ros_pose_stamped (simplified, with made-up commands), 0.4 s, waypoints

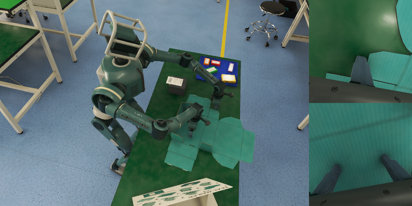R 498 -5 15, 3 0 -100, 0 -100 0, 90. L 607 241 13, 11 5 -99, 1 -100 -5, 0. Base. Camera 528 -868 1215, -21 62 -76, 93 35 3
right_pose: {position: {x: 0.4979, y: -0.0051, z: 0.0150}, orientation: {x: 1.000, y: 0.000, z: 0.017, w: 0.000}}
right_gripper: {position: 0.0898}
left_pose: {position: {x: 0.6073, y: 0.2406, z: 0.0134}, orientation: {x: -0.998, y: -0.003, z: -0.058, w: 0.024}}
left_gripper: {position: 0.0000}
base: {forward: 0.0000, left: 0.0000, turn_left: 0.000}

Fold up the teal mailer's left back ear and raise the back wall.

right_pose: {position: {x: 0.4968, y: -0.0045, z: 0.0002}, orientation: {x: 1.000, y: 0.001, z: 0.015, w: 0.000}}
right_gripper: {position: 0.0900}
left_pose: {position: {x: 0.6076, y: 0.2343, z: 0.0234}, orientation: {x: -0.999, y: 0.000, z: -0.053, w: -0.011}}
left_gripper: {position: 0.0011}
base: {forward: 0.0000, left: 0.0005, turn_left: -0.001}
